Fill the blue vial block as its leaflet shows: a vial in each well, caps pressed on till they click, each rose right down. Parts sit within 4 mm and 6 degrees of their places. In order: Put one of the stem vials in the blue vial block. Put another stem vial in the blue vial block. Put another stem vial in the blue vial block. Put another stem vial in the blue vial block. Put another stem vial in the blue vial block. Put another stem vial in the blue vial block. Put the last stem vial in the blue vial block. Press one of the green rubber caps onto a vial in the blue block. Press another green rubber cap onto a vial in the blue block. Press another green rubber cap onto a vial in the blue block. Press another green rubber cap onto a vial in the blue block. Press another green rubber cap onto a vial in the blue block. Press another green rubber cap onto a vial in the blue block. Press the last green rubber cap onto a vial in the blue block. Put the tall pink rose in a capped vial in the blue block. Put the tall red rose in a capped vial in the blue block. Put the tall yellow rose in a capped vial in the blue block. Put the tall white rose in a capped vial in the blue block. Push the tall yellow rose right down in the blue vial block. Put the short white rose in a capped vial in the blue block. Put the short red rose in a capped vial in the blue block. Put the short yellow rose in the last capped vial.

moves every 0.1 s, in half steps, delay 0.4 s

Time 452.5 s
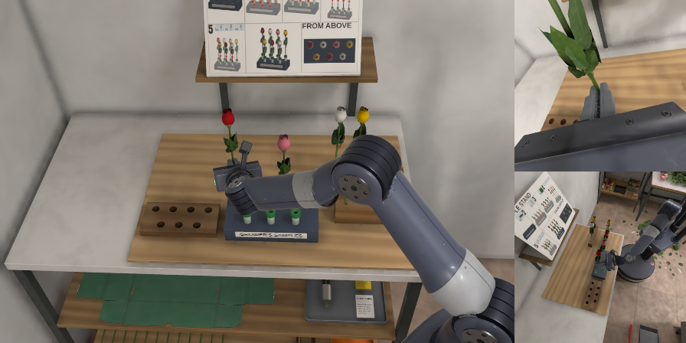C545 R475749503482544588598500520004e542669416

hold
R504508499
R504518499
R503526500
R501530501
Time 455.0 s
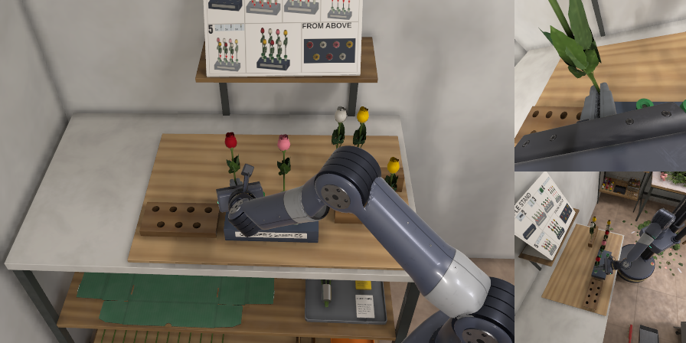C545 R475767503482544588598500520004e535679421

R505496485
R508492473
R509488463
R509484461
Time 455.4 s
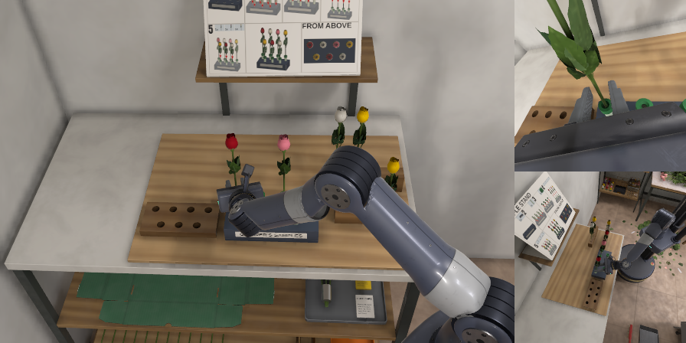C545 R475767502482544588598500520028e535679420

R509488463
R506490469
R506494480
R503494492
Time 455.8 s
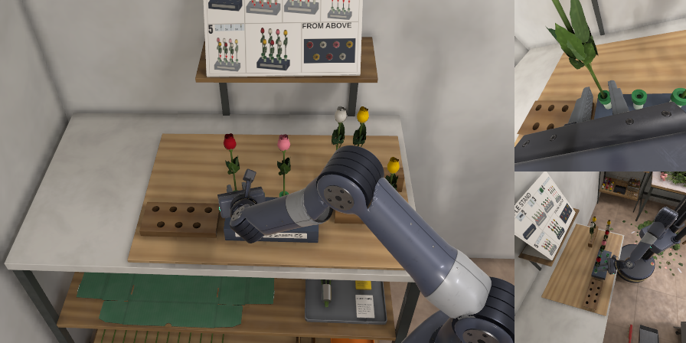C545 R477765496482544588598500520028e536676418

hold
hold
hold
R511496492
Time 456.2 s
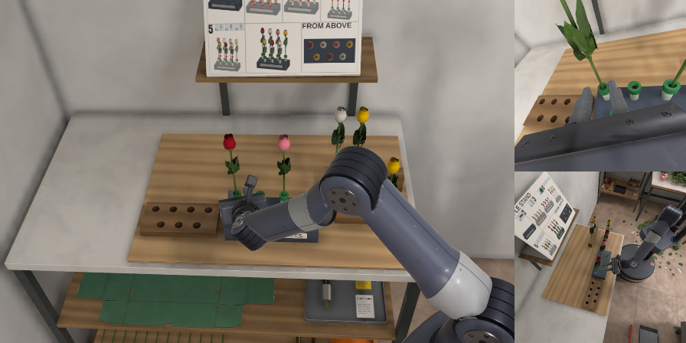C545 R478764491482544588598500520028e536673414

R523492481500498500500
R537486467500496500500
R550482454501494501500
R559478449501492501500
R564478452503492500500
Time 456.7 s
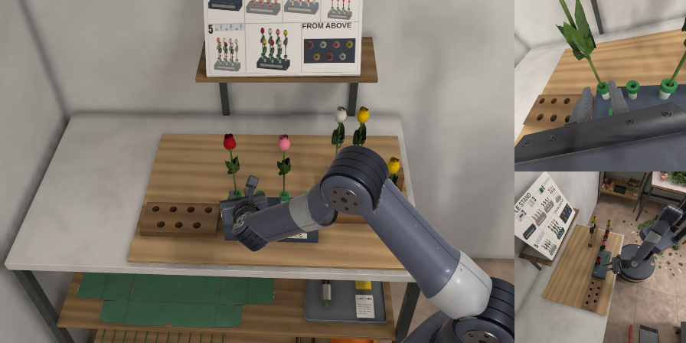C545 R479763489482544588598500520028e537672413

R570480457503492500500
R571486467500490500500
R574492481500490500500
R578496491500490500500
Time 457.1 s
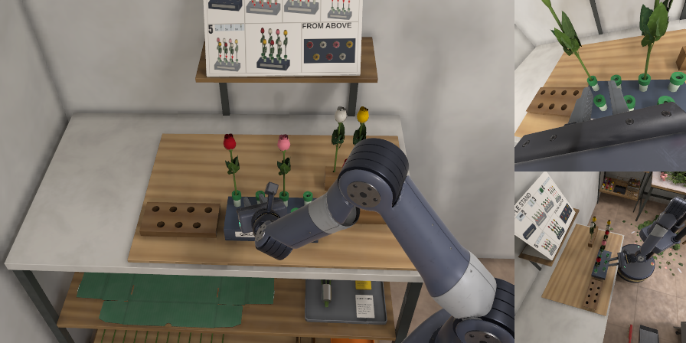C545 R492759478476543587596500526028e546662408

R581500494500490500500
R582500496500490500500
R583500500500488500500
R583500503500488500500
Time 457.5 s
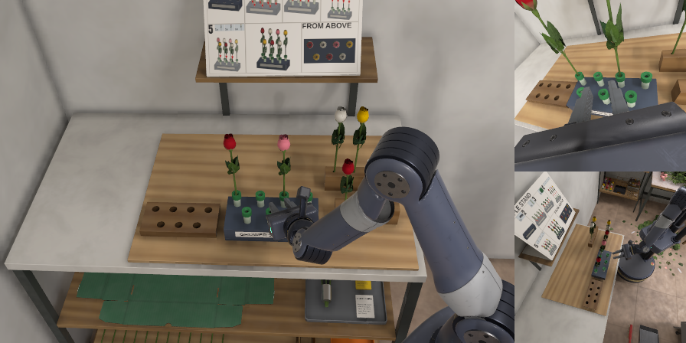C545 R506757474470542586594500533028e553656406

R582498501500488500500
R582496501500488500500
R582500501500488500500
R582502501500488500500
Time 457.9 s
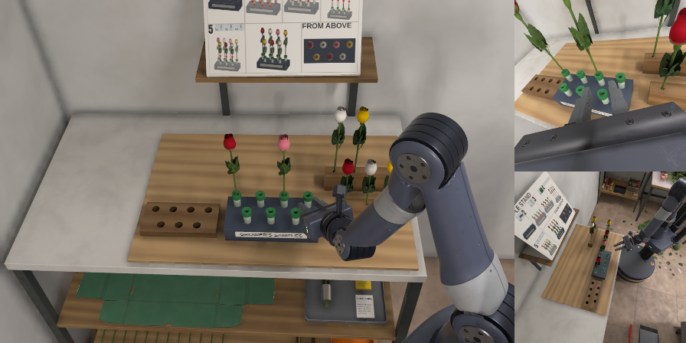C545 R524757474463542583591500541028e563652409

R581500500500488500500
R579500499500488500500
R578500497501488499500
R579500499501488499500
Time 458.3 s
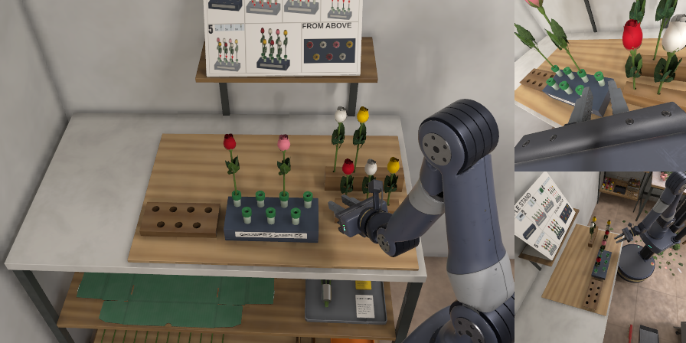C545 R542757474455542579587500550028e575649414

R581502497500488500500
R581502497500488500500
R576502504500488500500
R572502514500486500500
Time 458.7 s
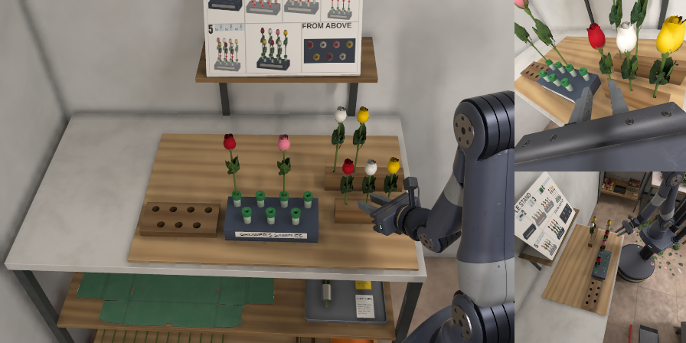C545 R559757474448542574582500557028e590648419

R566506525500482500500
R553506538500476500500
R542508552500472500500
R536508560500472500500
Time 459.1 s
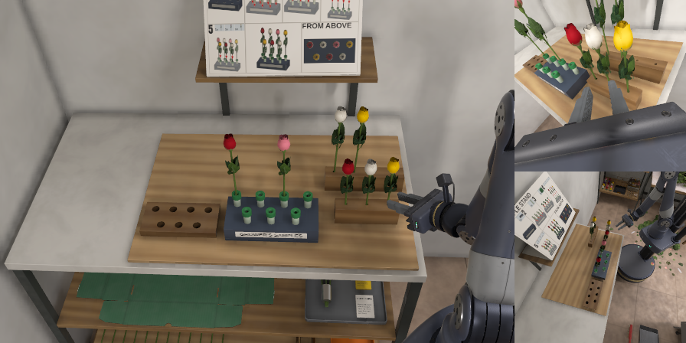C545 R576757475442542569576500565028e606649421

R531510561500472500500
R531512561500470500500
R531512561500470500500
R529512561500470500500
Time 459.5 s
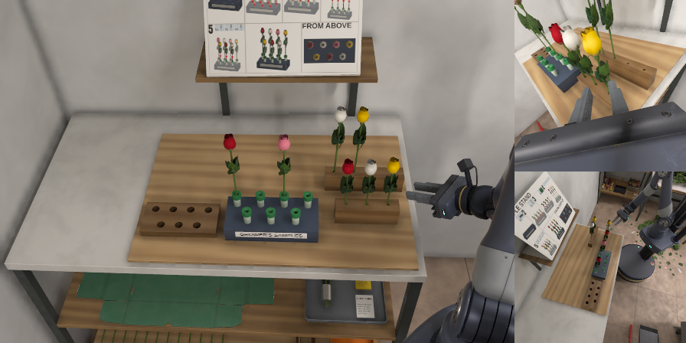C545 R588759487428542555561500579028e619655428

R514512564500470500500
R499512565501470499500
R483510566501472499500
R472510566500472500500
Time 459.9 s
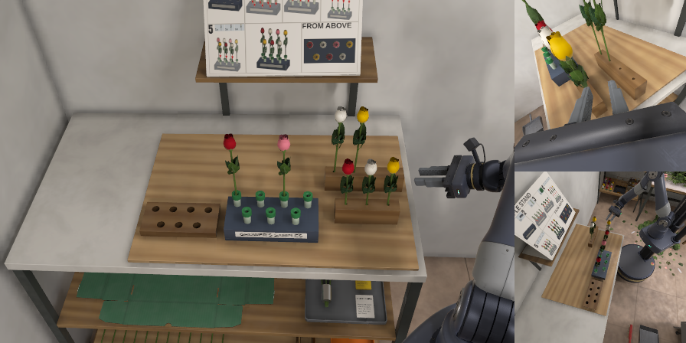C545 R595762501417542537541500591028e625665439

R459512559500476500500
R448514550500480500500
R434512533501486501500
R426514519501490501500
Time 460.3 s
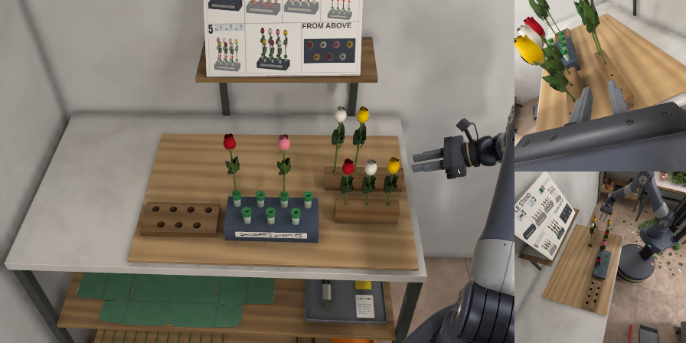C545 R593764513412542520522500598028e625674448

R423512510
R429510507501498499500
R446508505
R466504502
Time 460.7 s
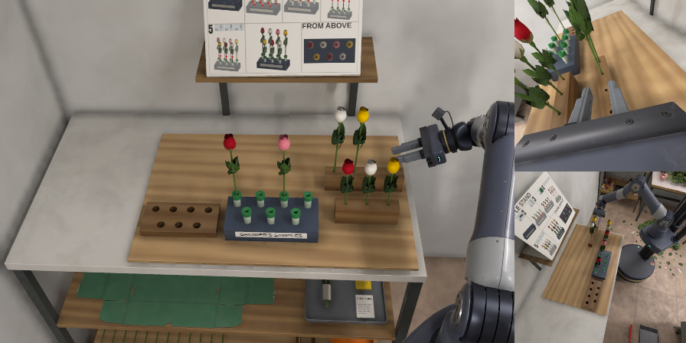C545 R580767523409542507508500600028e619685457

R486500500
hold
R500498497
hold
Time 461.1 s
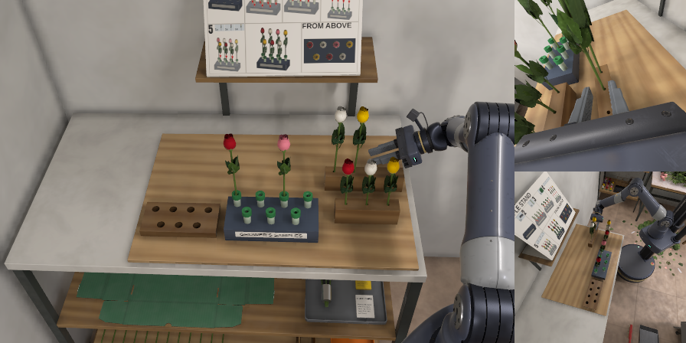C545 R567770524410543505506500600028e611687460

hold
R496498499
R489498500
R477498500
R469498499
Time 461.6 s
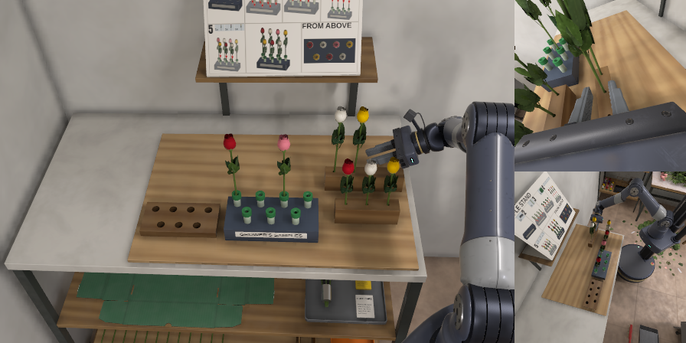C545 R566770524410542505506500600028e610687460

R466498499
R465498501
R476498501
R486498500
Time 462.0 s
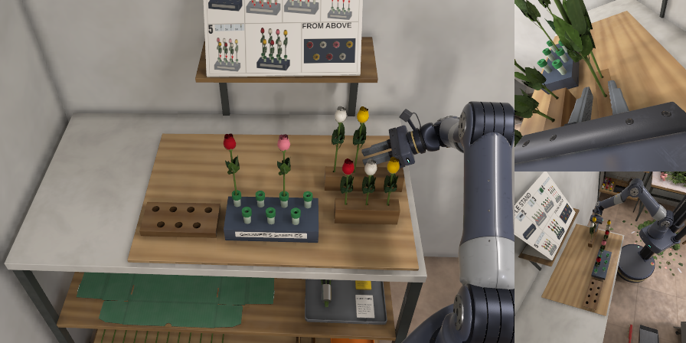C545 R562770524410543505506500600028e609687460

hold
hold
hold
hold
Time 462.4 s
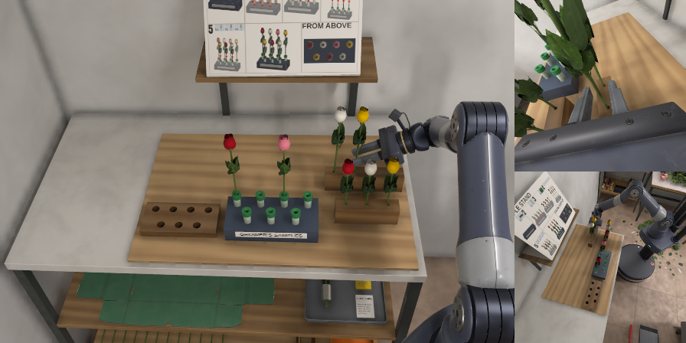C545 R556770525410543505506500600028e605686461

R500500497
R497500497
hold
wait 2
R500498497500500500472
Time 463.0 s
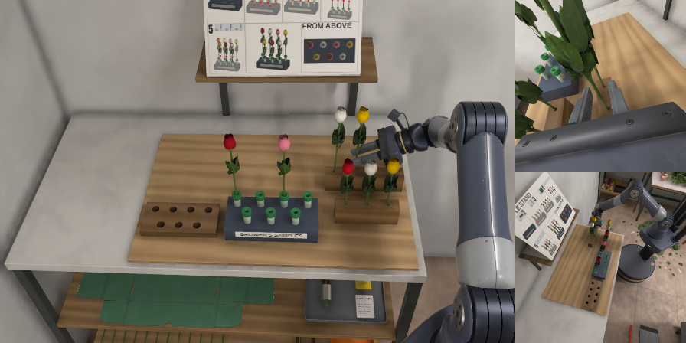C545 R555770525410542505506500600028e604686461

hold
hold
hold
hold
hold
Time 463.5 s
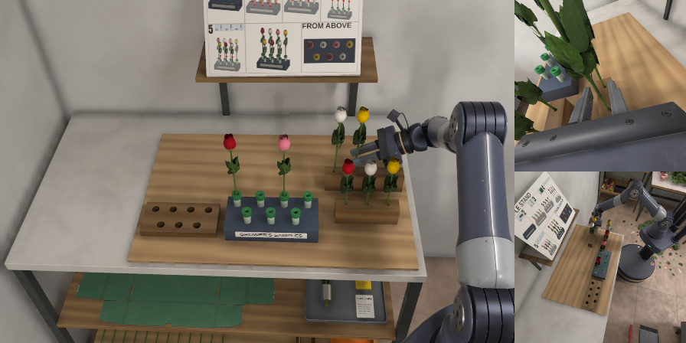C545 R555770525410543505506500600022e604686461

hold
hold
hold
R501488499
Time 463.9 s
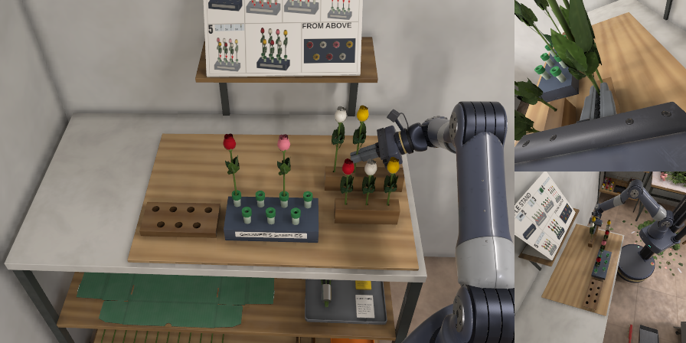C545 R555770525410543505506500600004e604686461

R501474496
R501452496
R503434497
R504426496
R507426496
R521432493
R534444492500502500500
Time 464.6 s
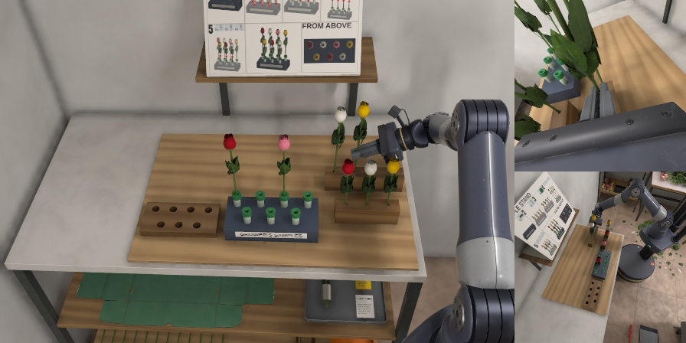C545 R555765525410542506506500600004e604683458

R551462492499504501500
R567474491501504501500
R575480489501504501500
R574480484500506500500
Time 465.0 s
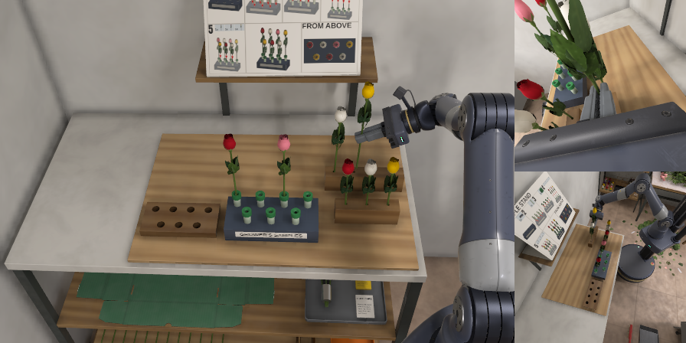C545 R557749524410543506506500600004e605674452

R572482480500508500500
R567486474500510500500
R553490463500514500500
R542494448500520500500
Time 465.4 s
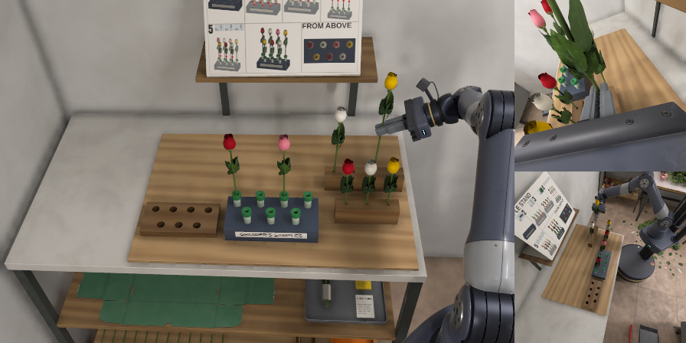C545 R571743523410542509509500600004e611671449

R535496436499524499500
R530500430499526499500
R520500431500528500500
R510500435500530500500
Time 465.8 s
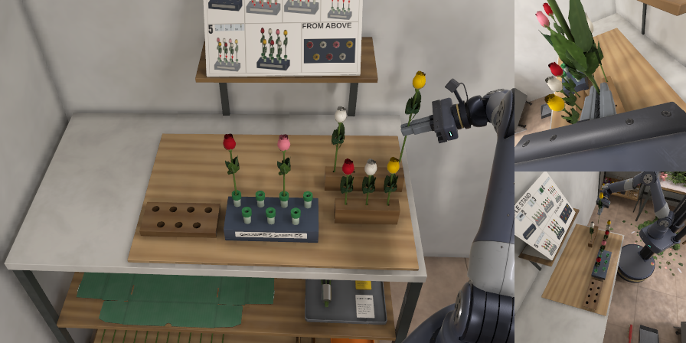C545 R586740517411542516518500598004e618666442

R497498442499530499500
R485498447500530500500
R475500449500528500500
R471500447500530500500
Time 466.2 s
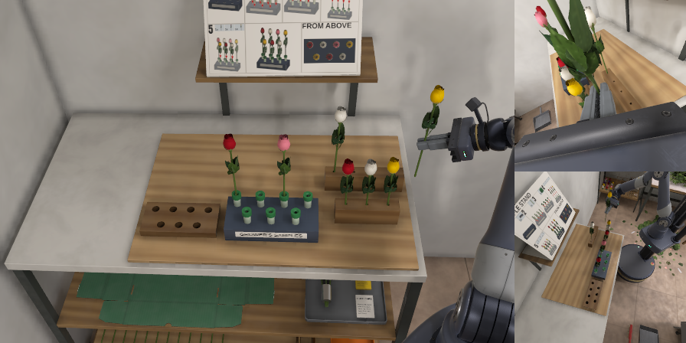C545 R592740503416542534537500593004e619655428

R470500449500530500500
R468500450500530500500
R464500457499530499500
R455498468499528499500
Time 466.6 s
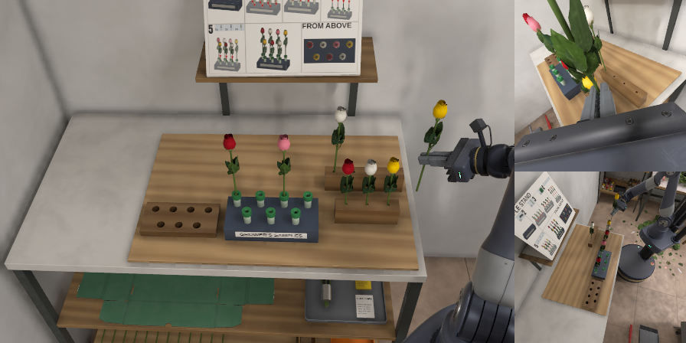C545 R590740491426542552558500582004e614647414

R444498482500526500500
R435498496501524501500
R433496503500524500500
R435494505500522500500
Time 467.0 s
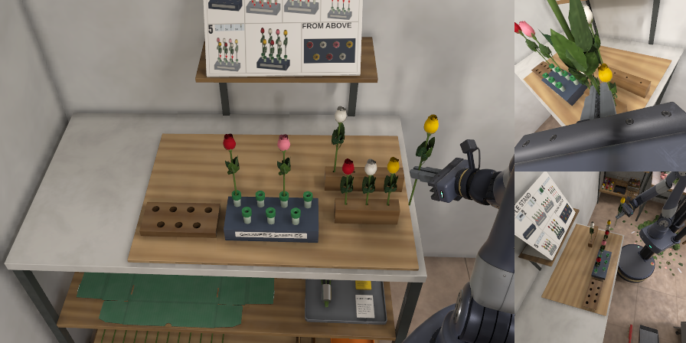C545 R582740479442542570577500564004e603641397

R441494505501520501500
R445498506501520501500
R446500505500520500500
R443500505499518501500
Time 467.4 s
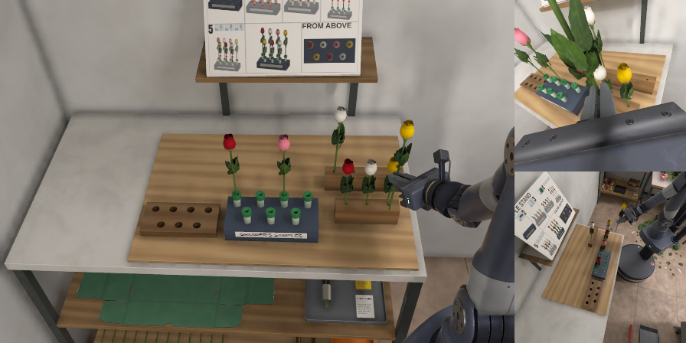C545 R568739478456542579587499549004e597640391

R442498503499518501500
R439498506500522500500
R433498506500524500500
R435500507500524500500
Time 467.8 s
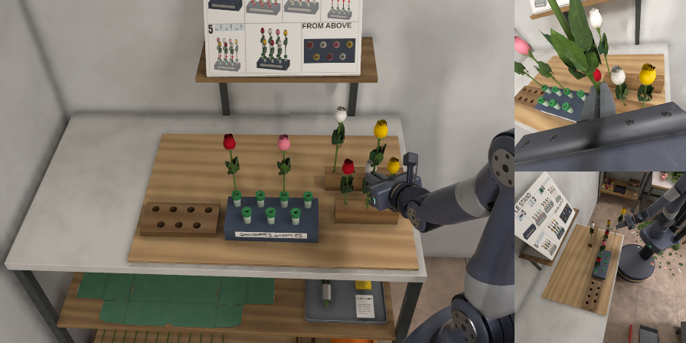C545 R557739479467542584593499537004e594640392

R438500510500522500500
R444500523499520501500
R453502540499518501500
R464504557499514501500
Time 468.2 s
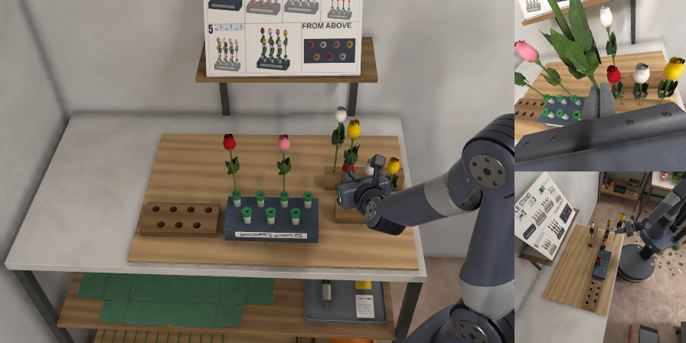C545 R542738479480542589598500522004e585642396

R472504569497512500500
R479508568497510500500
R482514556499508501500
R491518537
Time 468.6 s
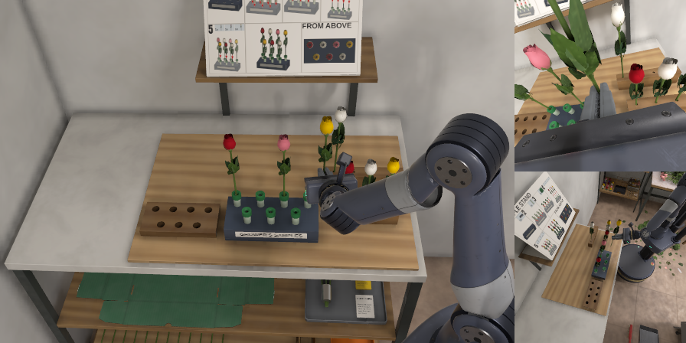C545 R530739484494543590600500507004e573646401

R497522517500502500500
R500516503
R501506499
hold
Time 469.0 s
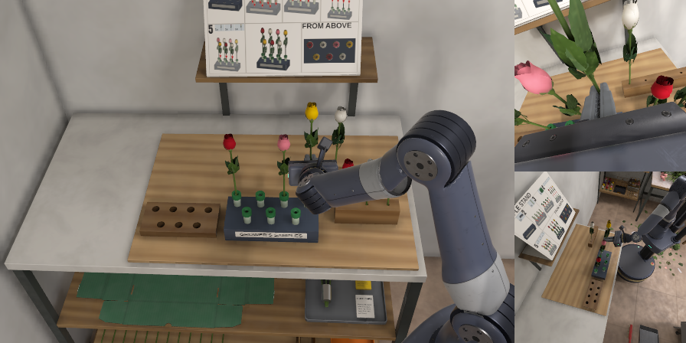C545 R523742499502544590600500498004e564652411

hold
hold
hold
hold
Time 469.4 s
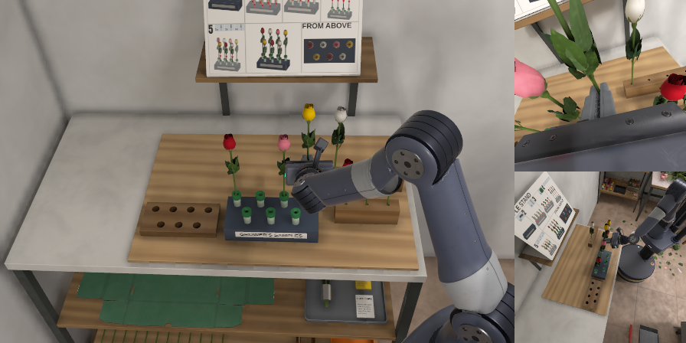C545 R523745500502544590600500498004e562653413

R503498500
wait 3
R503502500
R504506499
R504508499
R503508500
R503510500
R501512499
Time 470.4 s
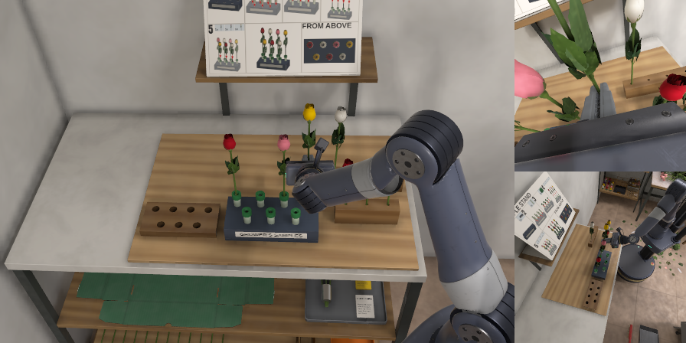C545 R523745500502544590600500498004e563653413

R501514499
R501514499
R503508500
hold
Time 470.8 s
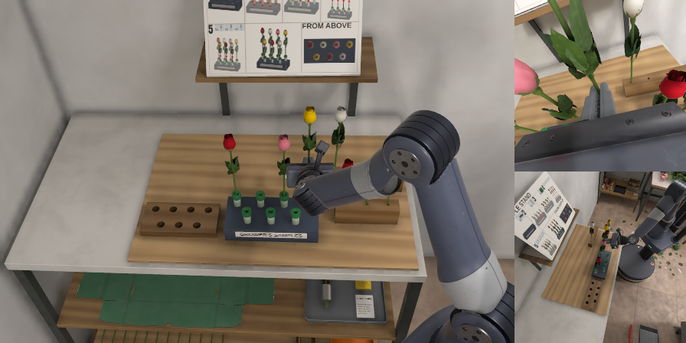C545 R523747500502544590600500498004e562654414

hold
hold
R501508499
R501518499
